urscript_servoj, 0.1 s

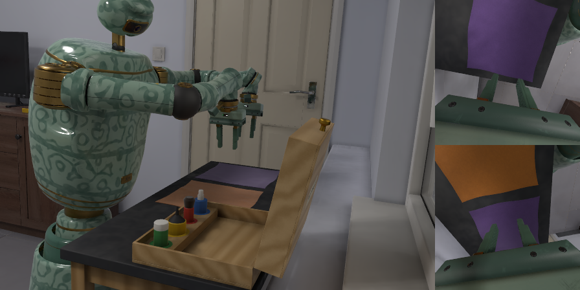R joints 99 -21 -80 72 -136 112 -35, 416 210 130, 0 13 -99, -100 1 0, 41. L joints 103 90 -84 116 134 -109 -29, 414 424 134, 1 -14 -99, -100 1 -1, 39. Torso joints 202. Base. Camera 836 -1065 394, -33 92 -19, 94 35 5
servoj([1.7243, -0.3618, -1.4009, 1.2553, -2.3771, 1.9558, -0.6092]) # right
rq_move(159) # right
servoj([1.7967, 1.5709, -1.4661, 2.0314, 2.3310, -1.9021, -0.5039]) # left
rq_move(163) # left
set_torso([0.202])
set_base([0.000, 0.000, 0.0000])

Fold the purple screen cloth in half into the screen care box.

servoj([1.7245, -0.3623, -1.4010, 1.2563, -2.3775, 1.9560, -0.6080]) # right
servoj([1.7967, 1.5724, -1.4661, 2.0326, 2.3308, -1.9015, -0.5046]) # left
set_base([0.012, 0.009, 0.0004])
